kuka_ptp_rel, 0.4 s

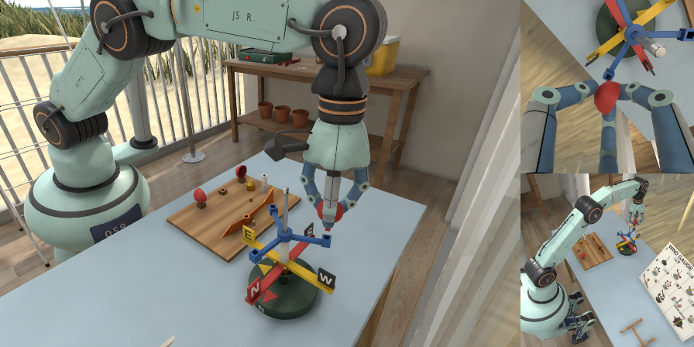R joints -10 38 48 -4 82 -102, 615 103 961, 2 -3 -100, -39 92 -4, 18, tips 0 -21 146, 11 9 144, -12 10 143. Torso joints 155. Base. Camera 758 -238 1240, -55 66 -51, 78 63 -2

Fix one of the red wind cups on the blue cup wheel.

PTP_REL {A1 0.33, A2 -0.60, A3 2.98, A4 0.41, A5 -2.73, A6 -0.18}
GRIP(2.7)
